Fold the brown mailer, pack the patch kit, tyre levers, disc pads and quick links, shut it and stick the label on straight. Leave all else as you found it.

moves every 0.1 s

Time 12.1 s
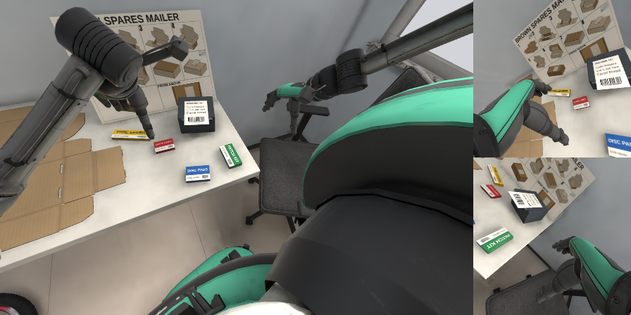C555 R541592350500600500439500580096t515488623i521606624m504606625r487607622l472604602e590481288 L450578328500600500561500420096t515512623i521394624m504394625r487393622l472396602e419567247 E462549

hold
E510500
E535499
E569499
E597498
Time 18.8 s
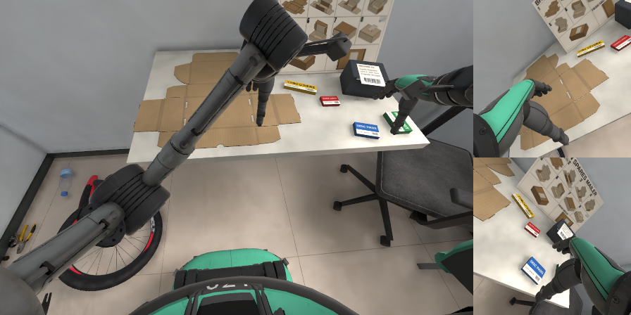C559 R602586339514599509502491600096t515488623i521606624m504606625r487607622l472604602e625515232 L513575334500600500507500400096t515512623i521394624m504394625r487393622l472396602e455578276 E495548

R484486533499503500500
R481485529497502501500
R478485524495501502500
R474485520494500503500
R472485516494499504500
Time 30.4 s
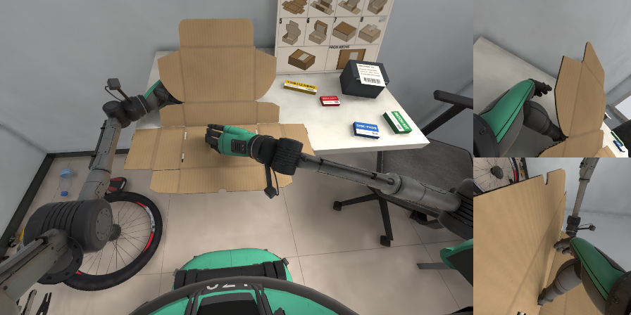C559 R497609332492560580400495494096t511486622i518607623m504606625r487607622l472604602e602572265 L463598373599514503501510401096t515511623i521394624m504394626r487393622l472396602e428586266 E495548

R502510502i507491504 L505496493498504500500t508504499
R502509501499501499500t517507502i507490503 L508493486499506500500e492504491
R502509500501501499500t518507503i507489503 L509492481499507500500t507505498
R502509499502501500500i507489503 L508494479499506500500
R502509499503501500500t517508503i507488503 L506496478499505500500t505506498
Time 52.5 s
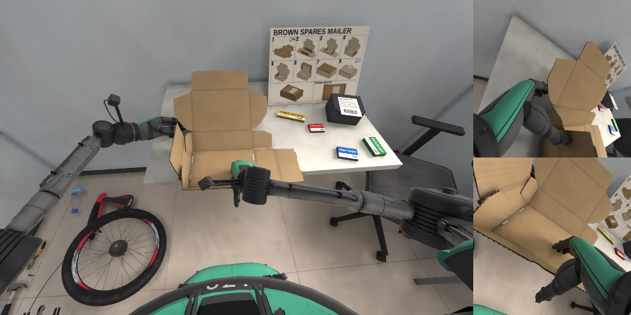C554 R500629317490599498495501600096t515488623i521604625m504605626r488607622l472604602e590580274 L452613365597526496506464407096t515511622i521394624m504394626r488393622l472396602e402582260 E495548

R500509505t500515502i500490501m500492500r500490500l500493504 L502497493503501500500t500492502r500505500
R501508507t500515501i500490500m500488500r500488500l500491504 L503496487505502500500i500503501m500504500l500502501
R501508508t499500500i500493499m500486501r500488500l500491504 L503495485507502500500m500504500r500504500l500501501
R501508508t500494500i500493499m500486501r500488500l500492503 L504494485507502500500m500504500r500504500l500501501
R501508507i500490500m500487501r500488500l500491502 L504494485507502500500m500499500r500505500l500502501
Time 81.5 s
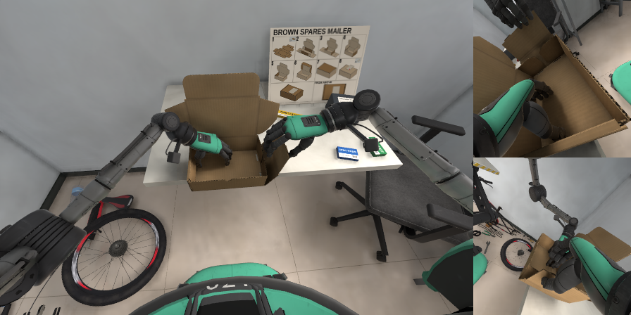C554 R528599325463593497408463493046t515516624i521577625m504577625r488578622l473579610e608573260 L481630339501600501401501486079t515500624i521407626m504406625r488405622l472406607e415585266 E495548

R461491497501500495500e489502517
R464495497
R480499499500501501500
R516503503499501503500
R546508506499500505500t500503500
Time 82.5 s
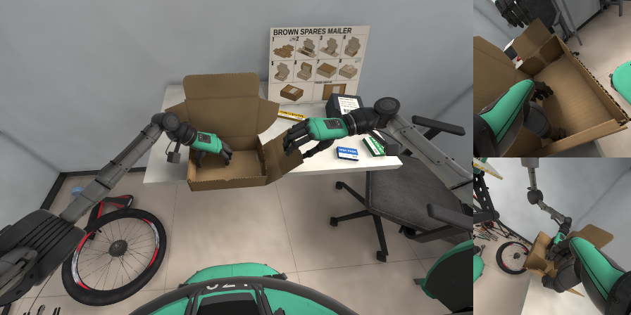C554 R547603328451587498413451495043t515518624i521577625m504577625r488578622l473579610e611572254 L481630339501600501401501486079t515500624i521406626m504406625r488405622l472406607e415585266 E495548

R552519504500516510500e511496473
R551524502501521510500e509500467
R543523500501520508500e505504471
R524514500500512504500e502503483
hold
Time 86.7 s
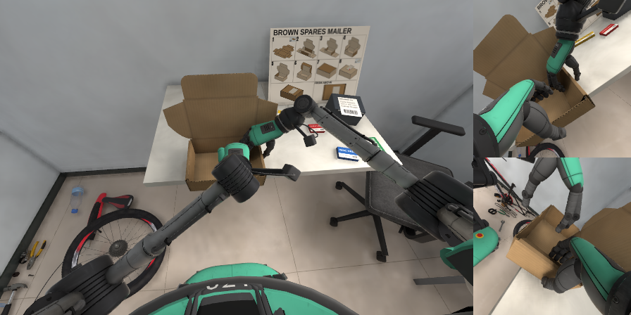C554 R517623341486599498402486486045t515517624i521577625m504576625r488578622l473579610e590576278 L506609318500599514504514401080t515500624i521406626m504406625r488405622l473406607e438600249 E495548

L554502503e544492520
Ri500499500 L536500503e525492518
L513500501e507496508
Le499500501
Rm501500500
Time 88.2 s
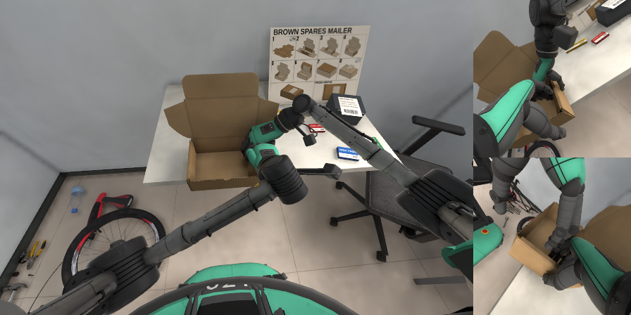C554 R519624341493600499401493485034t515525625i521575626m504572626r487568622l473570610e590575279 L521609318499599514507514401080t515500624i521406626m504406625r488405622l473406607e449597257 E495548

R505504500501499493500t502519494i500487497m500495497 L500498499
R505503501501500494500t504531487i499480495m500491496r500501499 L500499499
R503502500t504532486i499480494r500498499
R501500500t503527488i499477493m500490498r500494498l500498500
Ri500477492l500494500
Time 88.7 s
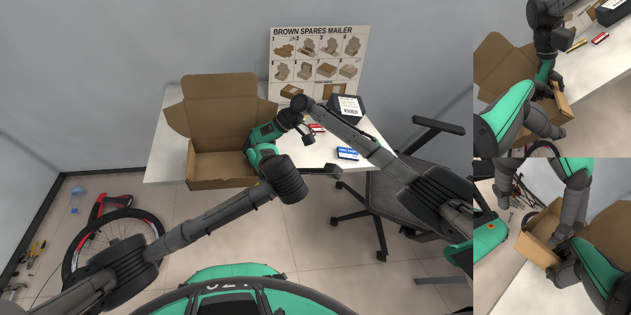C554 R520625341499600500401499485012t515538621i521566624m504565623r488565620l473570610e590574279 L521609318499599514507514401080t515500624i521406626m504406625r488405622l473406607e449597258 E495548

Rt503526487i500476492m501489497l500493500
Rt504526487i499478492m501491497r500498500l500494500
Rt503522489m500492498l500495500
hold
Rt504524487i499480492m500491497r500498500l500497500
R500499499t504524488i500481493
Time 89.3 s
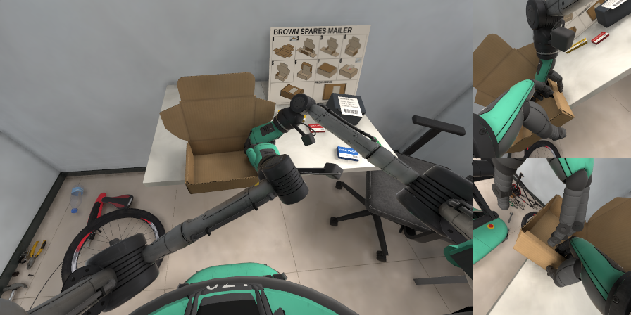C554 R520625341499600500401499485004t515542621i520560624m504560623r488562620l473561610e590574279 L521609318499599514507514401080t515500624i521406626m504406625r488405622l473406607e449597258 E495548

Rt504521490i500482494m501492497l500498500 L500499499
Rt503519492i500484495
R500500499t502516494i499486495m500494498
Rt501513495i499489496m500495498r500500501
Rt501509497i499492497m500496499r500501501
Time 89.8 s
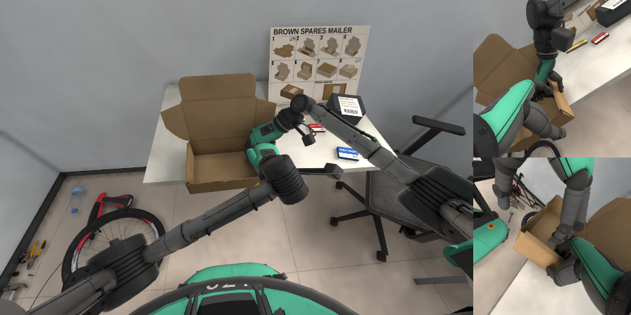C554 R520625341499600500401499485004t515540622i521559625m504559624r488561621l473559610e590574279 L521609318499599514507514401080t515500624i521406626m504406625r488405622l473406607e449597258 E495548

Rt502519492i499486494m501494497r500499500
Rt504527486i499481492m501491496r500497499
Rt504528485i499481491m500491495
Rt504529485i498479491m500489495r500497499l500498500
R500500503 L498499503
R499500507500499499500m501488495 L497499507
R499500511i504478491 L495498510
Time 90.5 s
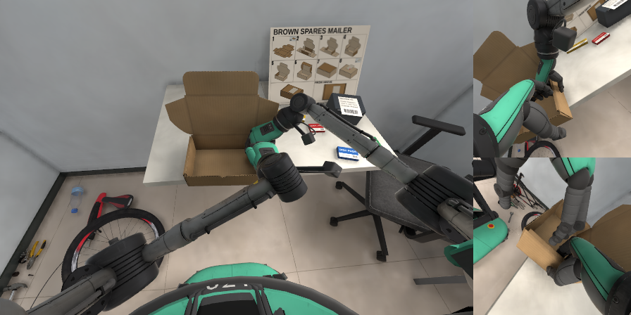C554 R520625342500600500401500484003t514541622i516559624m504558624r488558620l473557610e589574280 L520608319499599514507514401080t515500624i521406626m504406625r488405622l473406607e448596258 E495548

R499500513 L495498511
R499500511 L496498509
L498499504
hold
hold
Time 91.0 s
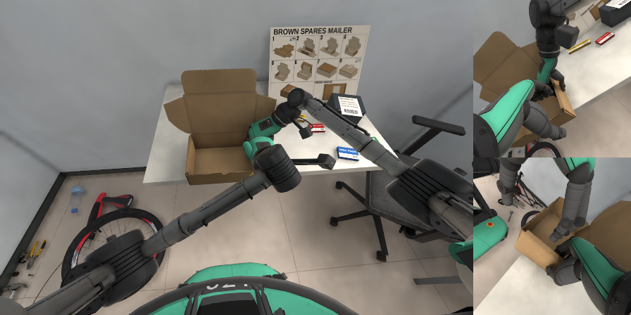C554 R520625346500600500401500484003t516540622i520559625m505558624r488558620l473557610e586573283 L519608322499599514507514401080t515500624i521406626m504406625r488405622l473406607e448596259 E495548

L499508499
L499517499500501500500
L499518499
Rt503529485i500479491m500489494r501499500 L500514499
L500513499
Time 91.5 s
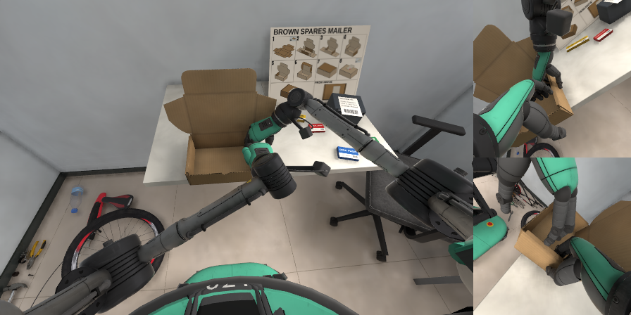C554 R520625346500600500401500484003t516540622i523559625m505558624r488558620l473557610e586574283 L519613322499599515506515401080t515500624i520405625m504406625r488405622l473406607e446597258 E495548

L499517500499500500500i501501500e494501498
Ri492481491r500499500 L498517501
Rt501531483
Li502503501
Rt505529485i499479491m501488494r500498500 Li502504501
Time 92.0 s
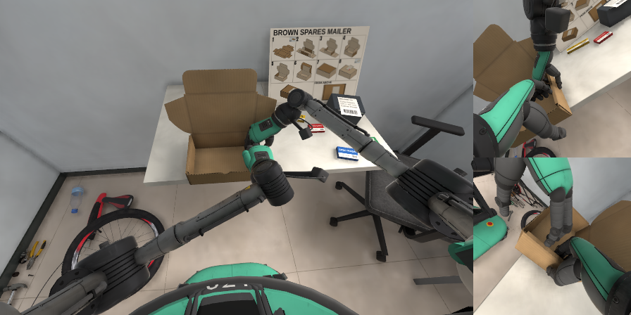C553 R520625347500600500401500484003t514540622i519559625m504558624r488558620l473557610e586574284 L519614323501598519506519402081t515501624i520403624m504406625r488405622l473406607e444597258 E495548

Rt505526488i501481492m501489494 Li503505501
Rt504519492i503485494m500491495 Li503506501
Rt503513495i504488496m500493496r500499500 Li503506502
Rt502510497i501491497m500494497
Rt501509497i500493498m500496498 L498511501i502507502
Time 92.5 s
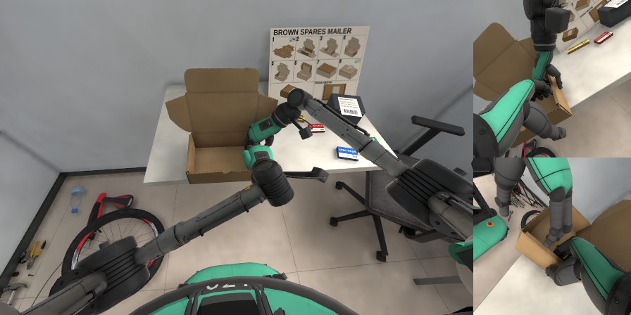C554 R520625347500600500401500484005t515538623i521558625m504557623r488557621l473557610e586574284 L519614323501598519506519402081t515501624i521404625m504406625r488405622l473406607e444597258 E495548

Rt501508498i500494498 L497498501
Rt501509497i500495498m500497499 L495483502
Rm500498499r500501500 L484471503495499501500i500507501
Rt500509497i500493498m500497499l500499500 L470467504496499500500i499498499
Rt500510497m500495498 L458470506497500500500i498496499
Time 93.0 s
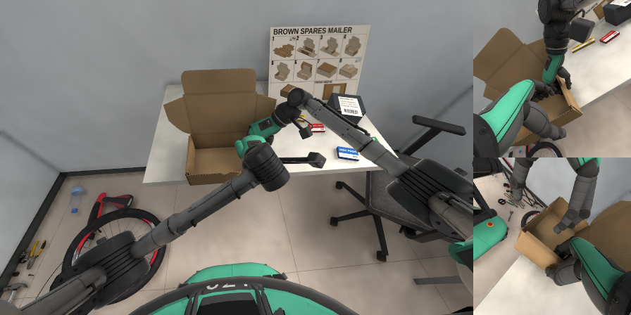C554 R520625346500600500401500484005t515538623i521559625m504558624r488558621l473557610e586573283 L511605323499599513507513401078t515501624i522410626m504406625r488405622l473406607e443596259 E495548

Rt500511496i500491497 L452472508497500500500e473495505
L450473509497500500500i499498500e471494505
Rt500510497i500493497 L450473509497500500500
Rt500509498i499493498 L450472509497500500500
Rt500510497m500496499l500499500 L453473508497500500500
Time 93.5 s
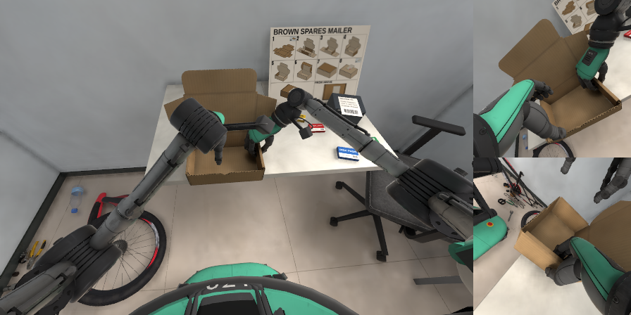C554 R520625346500600500401500484005t515538624i521559625m504557623r488558621l473556610e586573283 L486590327500600509507509401080t515501624i521406626m504406625r488405622l473406607e429593261 E495548

Ri499493498 L470483505
Rt500507498i500494498m500497499
Rt500505498i500496498m501498499r500501500
Rt500504499i500497499m501499500
Rt500503499m500499500
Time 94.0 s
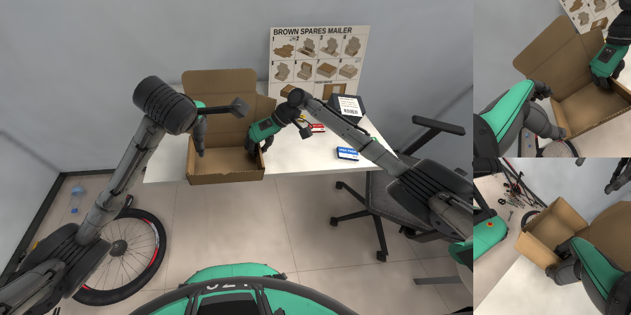C554 R520625346500600500401500484006t515538624i521559625m504558624r488558621l473555610e586573283 L478586329500600507506507400080t515501624i521406626m504406625r488405622l473406607e426592262 E495548

Rt500505499i500496499r500501501
Rt500506498 B502500500
Ri500495499m500498499 L500500500 B509500500
Rt500504499r500499500 B518500500
Ri500496499 B526500500
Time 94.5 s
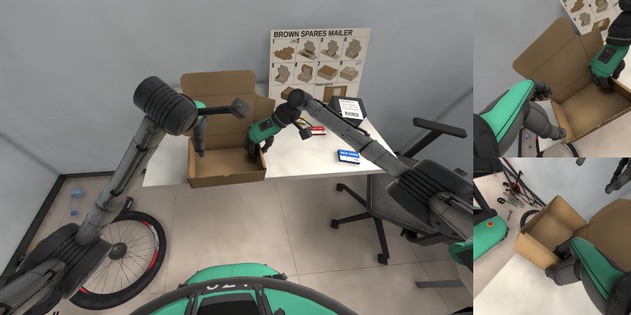C553 R520625346500600500401500484006t515537624i521558626m504558624r488559622l473556610e586574283 L478586329500600507507507400080t515501624i521406626m504406625r488405622l473406607e426592261 E495548

Rt500504499i500497499m500499500l500499499 B531500500
Rt500503499i500498499 B533500500
B532500500
R500500499t499502499 B529500500
Rt500503499 B523500500
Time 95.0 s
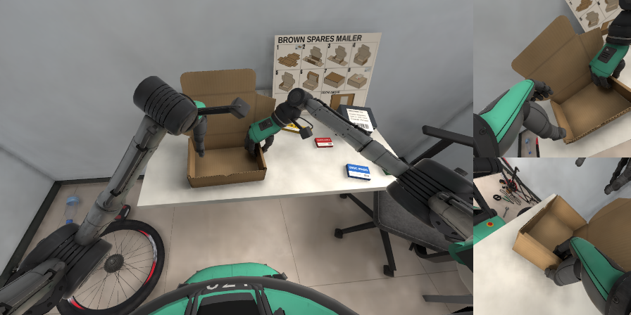C554 R520625346500600500401500484007t515536624i521558625m504558625r488558622l473555609e586573281 L478586329500600507507507400080t515501624i521406626m504406625r488405622l473406607e426592260 E495548

Rt500505499 B514500500
Rt500507498i500497499
hold
Rt500505498m500499499l500501500
hold
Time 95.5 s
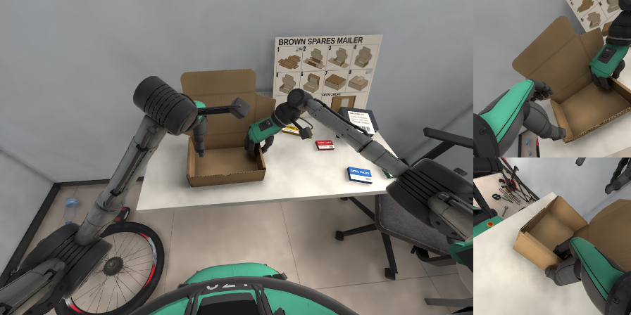C554 R520625346500600500401500484006t515537624i522558625m504558624r488558622l473556609e586574283 L478586329500600507507507400080t515501624i521406626m504406625r488405622l473406607e426592262 E495548

hold
Rt500508498m500498499r500499500
Rt501511497i499495499m501497499
Rt501512496
Rt501509497r500499499
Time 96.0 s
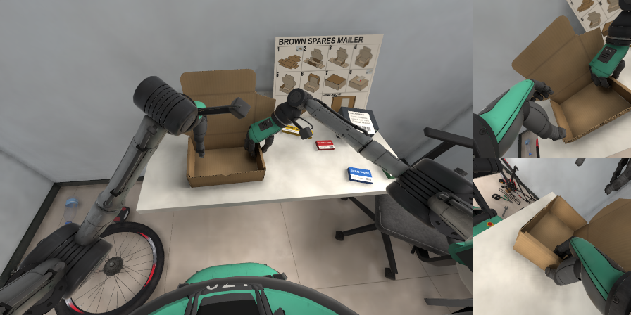C554 R520625346500600500401500484005t515538624i521558626m505558624r488558621l473556609e586574283 L478586329500600507507507400080t515501624i521406626m504406625r488405622l473406607e426592262 E495548

Rt500506498i500495498m500497499
Rt500504499i500496499m500498499r500499500 L500499501t500498500m500502500r500502500l500502501
Rt500502500i500499500m500499500r500500501 L499484510501499500500t500492500i500506500m500508500r500507500l500507502
Rt500501500i500501500m500501500r500501500 L498465522502499500500t500488500i500511500m500512500r500512500l500512502
Rt500500499i500502500m500502500r500502500l500501500 L498453530503499500500t500488500i500511500m500512500r500512500l500511501e504470540
Rt500499499i500502500m500502500r500503500l500503500 L497451531503498501500t500489500i500511500m500512500r500512500l500511500e496461542
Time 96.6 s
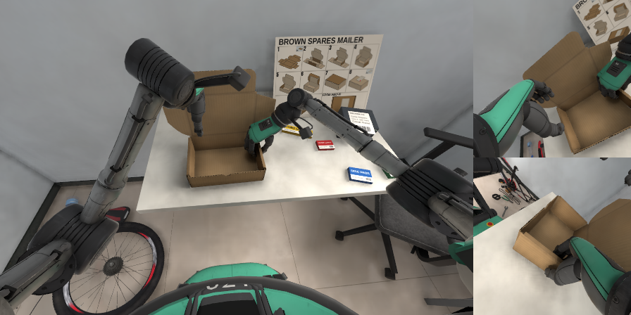C554 R520625346500600500401500484008t515536624i521560626m504559625r488558621l473556609e586574283 L478574337500600509508509401058t515489624i521416626m504417625r488417622l473418610e428586272 E495548

Rt500498500i500502500m500503500r500503500l500504500 L496451531504498501500t500489500i500511500m500512500r500512500l500510499e494458538
Rt500495500i500505500m500505500r500505500l500506500 L497452530504498500500t500490500i500512500m500512500r500512500l500509500e498459532
Rt500490501i500510500m500510501r500510500l501510500 L498467520t500491500m500505500r500505500l500504500e499471520
Rt500485501i500514500m500514501r500514500l499515501 L499486508t500497500i500506500m500504500r500504500l500503500
Rt500482500i500516499m500517500r500513500l499516501 Lt500497500
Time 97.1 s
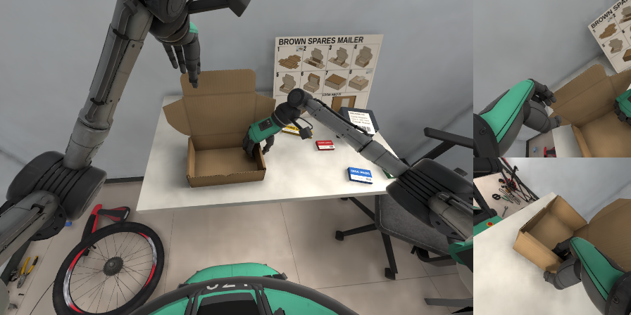C554 R520625346500600500401500484030t515526625i521571626m504570625r488570622l473569609e586574283 L477555349499599513510513401029t515476624i521431626m504431625r488431622l473430609e427569285 E495548

Rt500481500i500516500m500518500r500514500l499520500 Lt501496499i500504499
Rt500484500i500513500m500514500r500515500l501514499 Lt500499500i500501500
Rm500507500l501507499 Lt500496499i500503499m500501500
Rl500503499 Lt501489497i500506498m500503499
R500499500 Lt500500501i500499500m499500500
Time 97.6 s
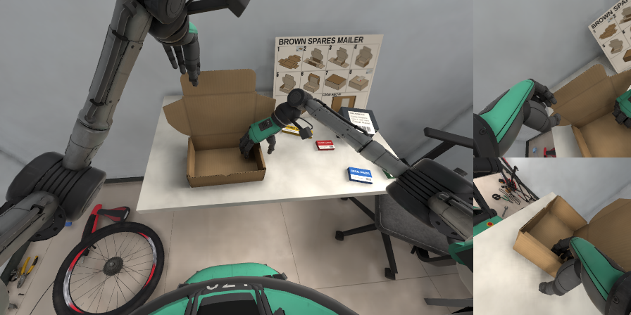C554 R520625346500600500401500484069t515504625i521589626m504589625r488589622l473590609e586574283 L477556349499599514510514401019t515469623i521437624m504434625r488432622l473431609e427569285 E495548

R500484500 Lt500504501m500499500
R500463500
R494455496502501500500
R486460491504503501500 L500499500
R472477484507506502500 L498499513499500500500
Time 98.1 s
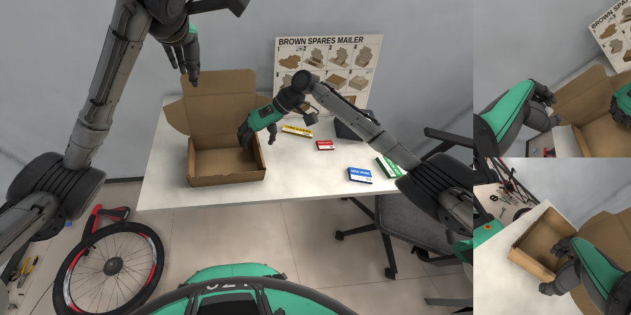C554 R517609345500600503401500486070t515504625i521589626m504589625r488589622l472591608e589570283 L477556349499599514510514401025t515473624i521433625m504433625r488432622l473431609e427569285 E495548

R459495477511509503500 L496498532498500500500e498483509
R463517478510508503500 L495503539e495480510
R477533486507505503500 L495508534
R490545493 L497521521501500500500
R497547497 L499532508504500500500
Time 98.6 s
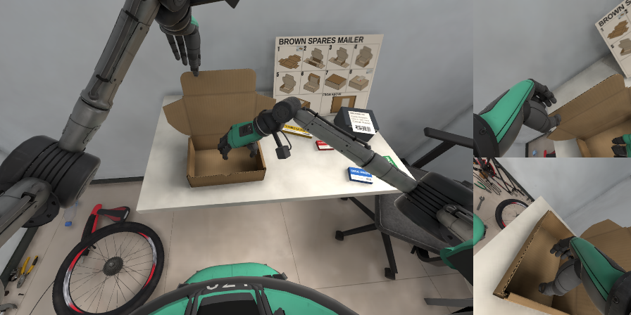C554 R503619337497599517400498496070t515504625i521589626m504589625r488589622l472591608e589577277 L475559364499599511510511401025t515473624i521433625m504433625r488432622l473431609e426564288 E495548

R500541499501500500500 L500539500508500501500
R500529500 L500539497513500501500
R500516500 L499527495519502497500e481533467
Rt500502500 L498512493525505491500
R502511500t500503500i500501500 L497503495529507489500
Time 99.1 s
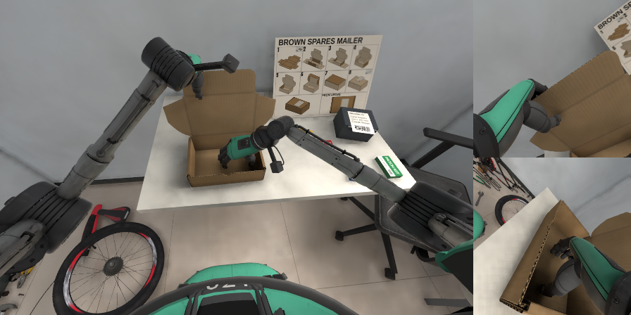C553 R502630338497598518400498497072t514502624i521589625m504589625r488589622l472591608e587581276 L475574364504592538509538408025t515473624i521433625m504433625r488432622l473431609e417580274 E495548

L497502499530508490500
Rt501504501 L498503501530508492500
L497503503531508493500
Rt501505501 L497504504531508495500t500499500
L498505504531509497500t500494499i500503500r500505500l500505500
